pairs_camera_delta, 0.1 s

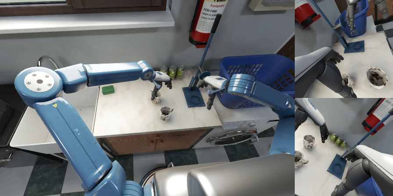R 356 -14 819, 0 57 82, -9 -82 57, 136, tips 21 -15 175, 30 148 177, 6 149 178, -18 150 173, -40 147 146. L 99 -41 919, 4 63 77, -77 52 -38, 136, tips 21 16 175, 30 -149 177, 6 -149 178, -18 -150 173, -40 -147 146. Camera 1791, 0 -57 -82

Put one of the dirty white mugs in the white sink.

R: position x=+0 y=+0 z=+0 rotation rx=+0.1 ry=+0.0 rz=+0.0 | L: position x=-12 y=-13 z=+9 rotation rx=+1.8 ry=-1.6 rz=-0.1
